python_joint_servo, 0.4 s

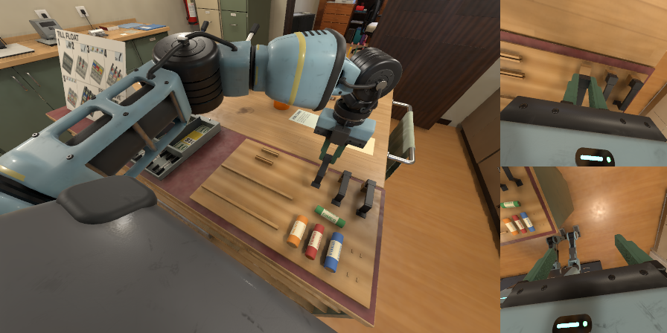R joints 26 127 37 125 138 -90 49, 322 -288 257, 0 0 -100, 0 -100 0, 110. L joints 130 10 -98 71 -78 88 61, 574 27 74, 0 0 -100, 1 -100 0, 19. Torso joints 378. Base. Head 32 49. Camera 191 41 397, 56 35 -75, 52 -85 0
right.servo_j([0.452, 2.217, 0.642, 2.187, 2.404, -1.576, 0.856])
right.gripper.move(0.110)
left.servo_j([2.267, 0.174, -1.706, 1.246, -1.363, 1.531, 1.061])
left.gripper.move(0.019)
torso.move(0.378)
base.move(0.000, 0.000, 0.000)
head.move(0.551, 0.850)

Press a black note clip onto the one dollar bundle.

left.servo_j([2.298, 0.314, -1.693, 1.339, -1.356, 1.565, 1.017])
left.gripper.move(0.000)
head.move(0.549, 0.850)
